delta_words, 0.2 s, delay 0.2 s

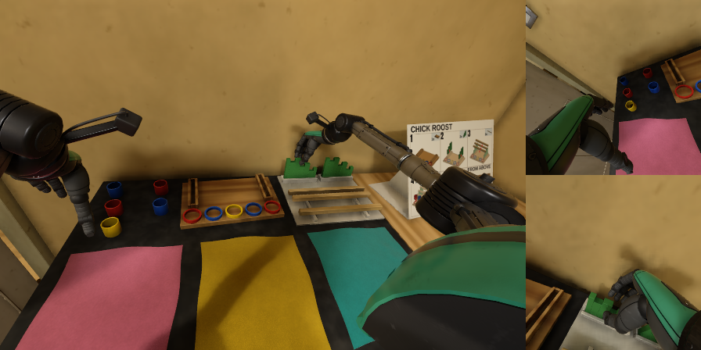R 165 394 696, -31 95 0, -16 -5 99, 28, tips 15 26 124, 21 68 125, 4 68 126, -12 68 122, -27 71 109. L -280 293 293, 0 100 0, 61 0 -79, 96, tips 15 12 123, 21 -106 124, 4 -106 125, -13 -107 122, -28 -104 102. Base. Head -38 28. Camera 1299, 5 56 82, 100 -9 0

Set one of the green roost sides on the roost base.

R left 1 down 11 away 1 tipaway 0 close 1t500500500i500499500m500500500r500500500l500500500 L right 0 B500500500
